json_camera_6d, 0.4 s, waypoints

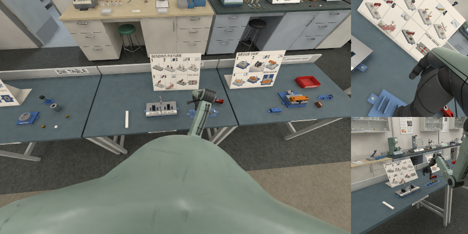R 146 -100 874, 3 49 87, -9 -86 50, 47, tips 19 10 149, 20 101 150, 8 53 89, -13 48 80. Camera 834, 0 -50 -87
{"arm": {"position": [0.146, -0.100, 0.874], "rotation": [-0.996, 0.090, -0.020, -0.088, -0.864, 0.495], "gripper": 0.047, "thumb": [0.019, 0.010, 0.149], "index": [0.020, 0.101, 0.150], "middle": [0.008, 0.053, 0.089], "ring": [-0.013, 0.048, 0.080]}}

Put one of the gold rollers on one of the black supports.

{"arm": {"position": [0.242, -0.062, 0.928], "rotation": [-0.996, 0.075, -0.042, -0.086, -0.864, 0.495], "gripper": 0.048, "thumb": [0.019, 0.011, 0.149], "index": [0.019, 0.101, 0.150], "middle": [0.008, 0.053, 0.089], "ring": [-0.014, 0.048, 0.080]}}
